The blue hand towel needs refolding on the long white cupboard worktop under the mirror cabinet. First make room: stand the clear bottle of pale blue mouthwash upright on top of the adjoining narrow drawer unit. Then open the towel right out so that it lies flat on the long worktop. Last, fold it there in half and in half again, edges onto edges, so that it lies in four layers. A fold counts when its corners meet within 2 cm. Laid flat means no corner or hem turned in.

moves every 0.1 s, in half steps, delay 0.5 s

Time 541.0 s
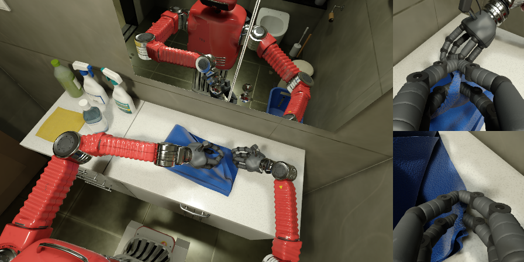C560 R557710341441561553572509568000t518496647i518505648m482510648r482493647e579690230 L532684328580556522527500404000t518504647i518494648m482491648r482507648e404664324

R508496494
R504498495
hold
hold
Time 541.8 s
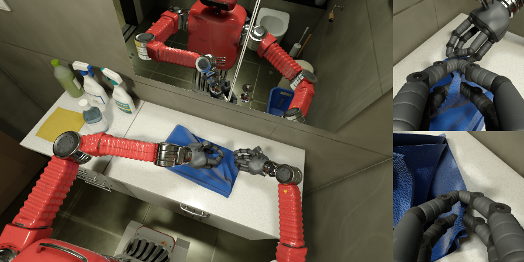C560 R557705336441561553572510569000t519496647i518505648m482510648r482493647e580688226 L532684328580556522527500404000t519504647i518494648m482491648r482507648e404664324

hold
hold
hold
hold
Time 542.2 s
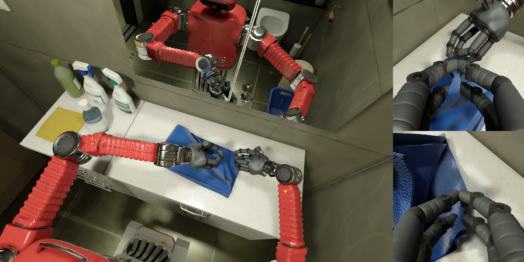C560 R558705336441561553572510569000t519496647i518505648m482510648r482493647e580688226 L532684328580556522527500404000t518504647i518494648m482491648r482507648e404664324

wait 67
R502504504
R502512508
R503522514
R507528517
R507530519501500497500
R506530515503500496500
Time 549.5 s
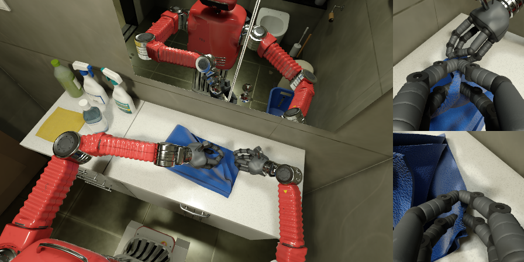C560 R558705337441561553572510569000t519496647i518505648m482510648r482493647e580688226 L532684328580556522527500404000t518504647i518494648m482491648r482507648e404664324

R506530511506500495500
R505528506507500492500
R505524504507500492500e502504495 L498498492
R504518503506500495500 L496498488
